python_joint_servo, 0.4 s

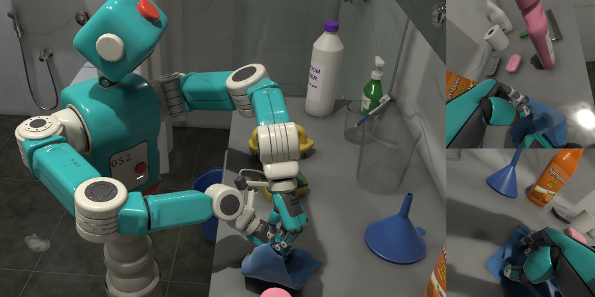R joints 93 5 -96 76 -121 45 -108, 421 119 12, -5 35 -94, 94 32 7, 19, tips 11 10 81, 10 48 83, 4 29 49, -6 27 42, -14 26 39. L joints 119 18 -108 60 107 -63 47, 474 42 125, -18 -27 -95, -98 0 18, 0, tips 8 -26 81, 11 -36 82, 4 -30 42, -6 -28 37, -14 -28 34. Torso joints 324. Camera 789 -336 654, -62 53 -58, 65 76 1
right.servo_j([1.617, 0.095, -1.684, 1.331, -2.114, 0.791, -1.878])
right.gripper.move(0.019)
right.move_thumb(0.011, 0.010, 0.081)
right.move_index(0.010, 0.048, 0.083)
right.move_middle(0.004, 0.029, 0.049)
right.move_ring(-0.006, 0.027, 0.042)
right.move_little(-0.014, 0.026, 0.039)
left.servo_j([2.075, 0.315, -1.893, 1.045, 1.863, -1.100, 0.815])
left.gripper.move(0.000)
left.move_thumb(0.008, -0.026, 0.081)
left.move_index(0.011, -0.036, 0.082)
left.move_middle(0.004, -0.030, 0.042)
left.move_ring(-0.006, -0.028, 0.037)
left.move_little(-0.014, -0.028, 0.034)
torso.move(0.324)

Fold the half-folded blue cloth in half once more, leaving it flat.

right.servo_j([1.615, 0.094, -1.685, 1.331, -2.117, 0.790, -1.877])
right.gripper.move(0.000)
right.move_thumb(0.011, 0.027, 0.079)
right.move_index(0.012, 0.034, 0.080)
right.move_middle(0.004, 0.029, 0.047)
right.move_ring(-0.006, 0.027, 0.041)
right.move_little(-0.014, 0.026, 0.037)
left.servo_j([2.075, 0.314, -1.893, 1.044, 1.864, -1.100, 0.814])
left.move_thumb(0.012, -0.039, 0.076)
left.move_index(0.012, -0.026, 0.077)
